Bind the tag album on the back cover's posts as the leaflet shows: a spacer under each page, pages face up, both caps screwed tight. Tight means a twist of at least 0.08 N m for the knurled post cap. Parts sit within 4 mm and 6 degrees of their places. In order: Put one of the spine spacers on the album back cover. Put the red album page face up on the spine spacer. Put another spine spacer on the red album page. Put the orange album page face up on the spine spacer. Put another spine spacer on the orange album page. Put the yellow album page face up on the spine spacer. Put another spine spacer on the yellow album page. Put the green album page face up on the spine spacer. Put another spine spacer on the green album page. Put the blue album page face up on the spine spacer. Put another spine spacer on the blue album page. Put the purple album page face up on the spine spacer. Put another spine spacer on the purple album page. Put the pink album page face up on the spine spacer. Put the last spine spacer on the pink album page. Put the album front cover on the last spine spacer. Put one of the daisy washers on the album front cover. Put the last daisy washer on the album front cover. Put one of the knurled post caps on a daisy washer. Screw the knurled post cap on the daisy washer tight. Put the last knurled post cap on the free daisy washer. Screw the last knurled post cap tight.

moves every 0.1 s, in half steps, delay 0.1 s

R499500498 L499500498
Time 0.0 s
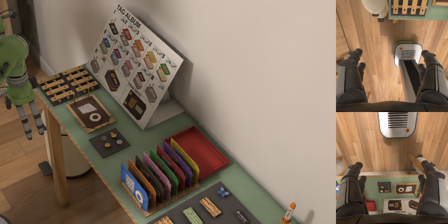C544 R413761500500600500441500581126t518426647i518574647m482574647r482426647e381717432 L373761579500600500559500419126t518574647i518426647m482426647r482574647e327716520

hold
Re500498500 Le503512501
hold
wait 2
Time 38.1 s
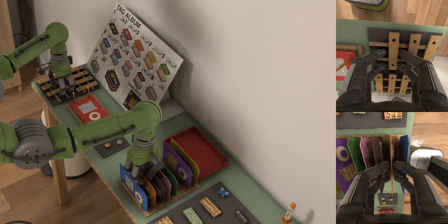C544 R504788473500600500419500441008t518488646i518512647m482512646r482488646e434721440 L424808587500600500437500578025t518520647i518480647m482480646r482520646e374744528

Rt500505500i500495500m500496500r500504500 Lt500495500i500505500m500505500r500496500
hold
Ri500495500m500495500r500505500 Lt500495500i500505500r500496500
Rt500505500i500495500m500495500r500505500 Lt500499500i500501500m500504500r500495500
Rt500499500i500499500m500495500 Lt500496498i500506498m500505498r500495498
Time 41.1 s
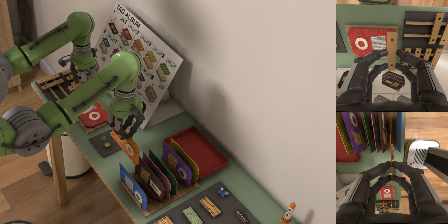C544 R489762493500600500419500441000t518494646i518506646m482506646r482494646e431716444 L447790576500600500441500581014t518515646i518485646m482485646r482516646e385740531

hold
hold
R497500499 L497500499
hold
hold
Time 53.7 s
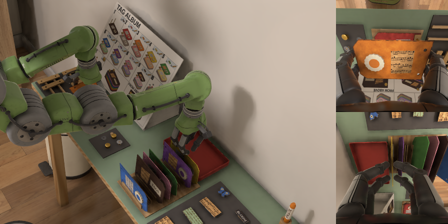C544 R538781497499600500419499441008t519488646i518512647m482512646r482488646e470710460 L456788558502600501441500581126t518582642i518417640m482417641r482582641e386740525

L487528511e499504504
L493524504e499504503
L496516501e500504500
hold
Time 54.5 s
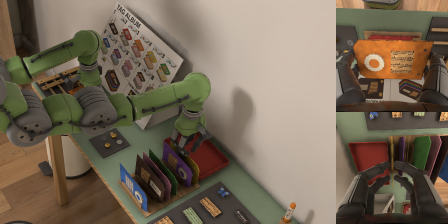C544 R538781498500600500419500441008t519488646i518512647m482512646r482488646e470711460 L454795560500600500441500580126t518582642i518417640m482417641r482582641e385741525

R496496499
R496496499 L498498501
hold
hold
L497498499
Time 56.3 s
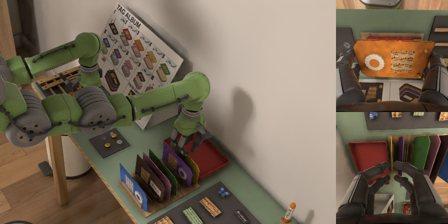C544 R537780498500600500419500441008t519488646i518512647m482512646r482488646e470711460 L453799560498600497442502581126t518582641i518417641m482418642r482583641e386741526

hold
hold
Lm500508503
hold
L498506501
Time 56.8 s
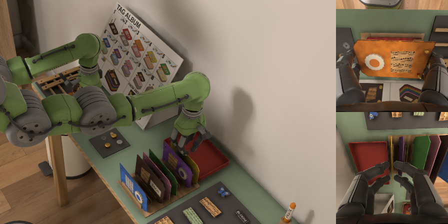C544 R537781498500600500419500441008t519488646i518512647m482512646r482488646e470711460 L453800560498600496442502581126t518582641i518417641m482418642r482582641e386742526

L498516501
L497524499
L497528499
L497526499
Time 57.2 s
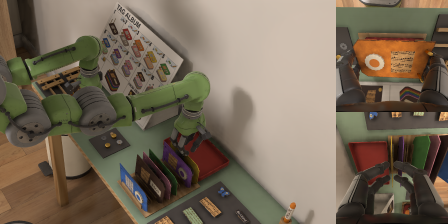C544 R537780498500600500419500441008t519488646i518512647m482512646r482488646e470711460 L453804560498600496442502581126t518582641i518417641m482418641r482582641e386742526

L498520501i500503501m500506502r500493503
L497510499t500499500i500501500m500502501r500498501
Lt500501500i500499500m500499500r500501500
L499500498t500502499i500499499m500499499r500501499
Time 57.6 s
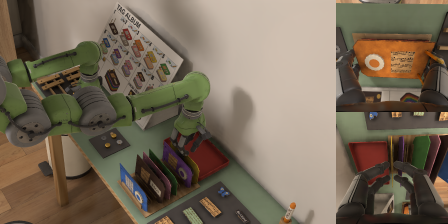C544 R537780498500600500419500441008t519488646i518512647m482512646r482488646e470711460 L453807560498600497442502581126t518582641i518416640m482417641r482583641e386742526

Lt500502499i500498499m500499499r500502499
Lt500503498i500497498m500498498r500502498
Lt500503498m500497498r500503498
L498498501t500502498i500499499r500503497
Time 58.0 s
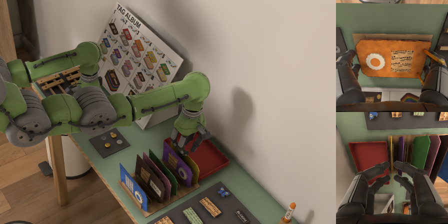C544 R537781498500600500419500441008t519488646i518512647m482512646r482488646e470711460 L453808560498600497442502581126t518585640i518414639m482415639r482585640e386742526

Lr500503498
hold
Lr500501500
Lr500499501
hold
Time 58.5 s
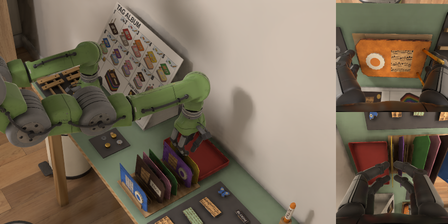C544 R537780498500600500419500441008t519488646i518512647m482512646r482488646e470711460 L453808560498600496442502581126t518586638i518414638m482414639r482587638e386742526

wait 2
L499488498r500499500
L499472498
L498452501t500501500
L496438501t500500501i500500501m500501501r500499501
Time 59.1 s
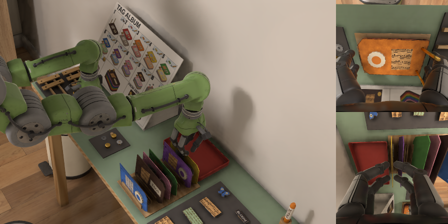C544 R537781498500600500419500441008t519488646i518512647m482512646r482488646e470711460 L453802560499600497442502581126t518587638i518414638m482414639r482586638e386742526

L497434509t500494505i500506505m500506505r500494505
L497440522t500488508i500510507m500510507r500491507
L495460537t500488507i500513507m500512507r500489507
L496482547502500499500t500489504i500514505m500514505r500487505
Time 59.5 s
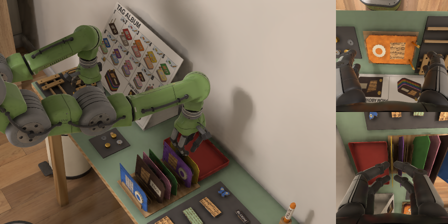C544 R537780497500600500419500441008t519488646i518512647m482512646r482488646e470711460 L453790564499600497442502581126t518579644i518419643m482420643r482581643e387739529

L494496552t500492501i500513502m500513502r500486502
L494498552i500510501m500511501r500489501
L495498550502498499500t500497500i500511500m500511500r500489500
L495498552t500497500i500512500m500511500r500488500
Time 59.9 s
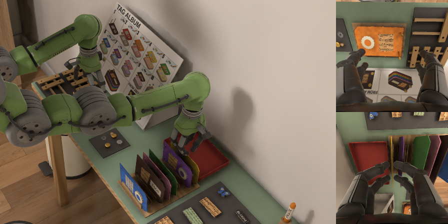C544 R537781498500600500419500441008t519488646i518512647m482512646r482488646e470711460 L452789575499600497442502581118t518569646i518435647m482435647r482565647e390738534

L494498552504500499500t500493500i500512500m500511500r500488500
L493498550t500490500i500512500m500511500r500488500
L494502548t500489500i500512500m500511500r500488500
L494508546504500499500t500490500i500512500m500511500r500488500
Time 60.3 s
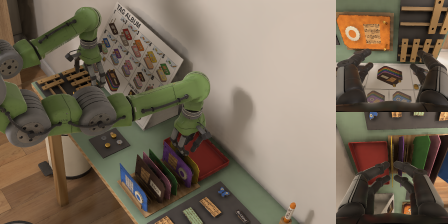C544 R537780498500600500419500441008t519488646i518512647m482512646r482488646e470711460 L451789587500600499442501581095t518560647i518449647m482449647r482551647e392736539

L496520539t500491500i500512500m500511500r500488500
L495530529t500491500i500512500m500512500r500488500
L497536516t500491500i500512500m500512500r500488500
L496538508t500490500i500512500m500512500r500488500
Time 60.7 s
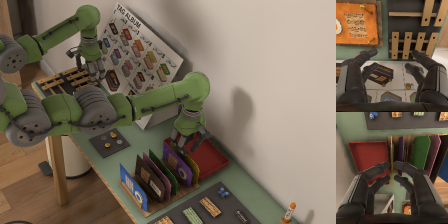C544 R537780498500600500419500441008t519488646i518512647m482512646r482488646e470711460 L450795595500600500441500581069t518548647i518463647m482462647r482537647e393735543

L497534503t500490500i500512500m500512500r500488500
L498526501t500489500i500512500m500512500r500488500
L497514499t500488500i500505500m500506500r500495500
L497504497t500488500i500505500m500506500r500495500
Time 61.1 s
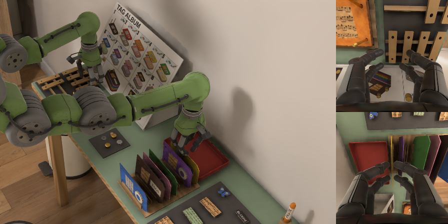C544 R537780498500600500419500441008t519488646i518512647m482512646r482488646e470711460 L450802596500600500441500581042t518535647i518477647m482476647r482523647e393735543

Lt500488500i500502500
Lt500498499i500505499m500505499r500495499
Lt500496498i500511497m500511497r500489497
Lt500496500i500502500m500502500r500498500
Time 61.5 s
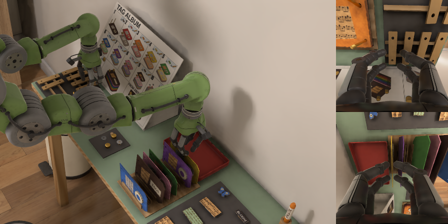C544 R537780498500600500419500441008t519488646i518512647m482512646r482488646e470711460 L450802596500600500441500581028t518525646i518481646m482481647r482519646e393735543

Lt500497501r500501501
Lt500497501
Lt500499500i500499500m500501500r500501500
Lt500496499i500506498m500506498r500494498
